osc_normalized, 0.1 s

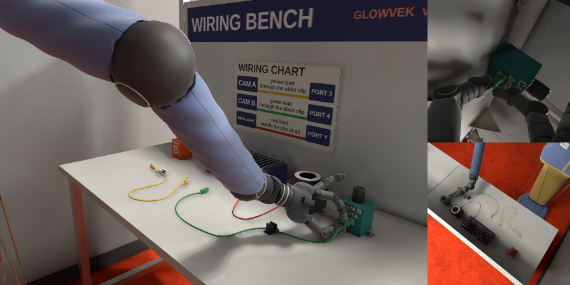R 870 -734 49, 75 -51 -42, 58 20 79, 65, tips 0 -24 178, 15 127 155, -15 0 167. Base. Camera 36 -1150 518, 63 73 -28, 76 -65 1

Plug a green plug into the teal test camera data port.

[0.000, 0.003, 0.002, 0.000, 0.000, 0.000, 0.34, 0.000, 0.000, 0.000, 0.000, 0.000, 0.000, 0.000, 0.000, 0.000, 0.000, 0.000, 0.000]
